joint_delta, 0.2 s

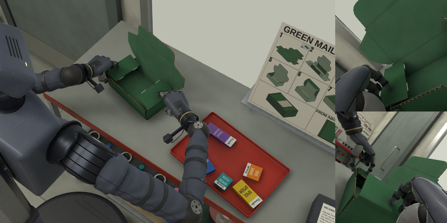R joints 22 48 -41 93 134 -37 -90, 512 -133 76, 27 62 -74, 30 67 67, 28, tips 15 17 125, 15 77 126, 7 44 74, -10 40 66, -21 39 60. L joints 14 27 -44 121 -12 -73 51, 502 109 68, 34 -1 -94, -94 3 -34, 23, tips 15 -26 123, 14 -82 125, 6 -45 63, -10 -43 56, -22 -42 51. Torso joints 735. Base. Camera -229 -676 1370, 46 32 -83, 58 -81 1

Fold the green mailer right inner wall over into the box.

R578495407509432556591501t500501500i500500500m500500499r500500499l500500500 L503498500486518498496485t500495499i502514499m500500500r500500500l500500500 B500500500
